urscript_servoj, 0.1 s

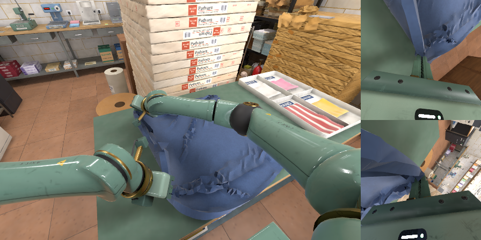R joints 75 22 -77 71 47 -46 -71, 723 -84 945, 77 29 -57, 22 72 66, 3. L joints 88 17 -95 124 87 -76 92, 323 -76 951, 5 -46 -89, -64 -70 32, 3. Torso joints 321. Base. Head -25 42. Camera 148 -35 1364, 67 -31 -67, -42 -91 0
servoj([1.3126, 0.3902, -1.3515, 1.2377, 0.8138, -0.8110, -1.2339]) # right
rq_move(247) # right
servoj([1.5350, 0.2906, -1.6516, 2.1571, 1.5224, -1.3194, 1.6143]) # left
rq_move(248) # left
set_torso([0.321])
set_base([0.000, 0.000, 0.0000])
set_head([-0.4354, 0.7323])

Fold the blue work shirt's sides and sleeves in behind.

servoj([1.2964, 0.3026, -1.3664, 1.1546, 0.7641, -0.8066, -1.2247]) # right
rq_move(251) # right
servoj([1.4910, 0.3699, -1.6806, 2.2022, 1.4650, -1.3119, 1.5876]) # left
rq_move(252) # left
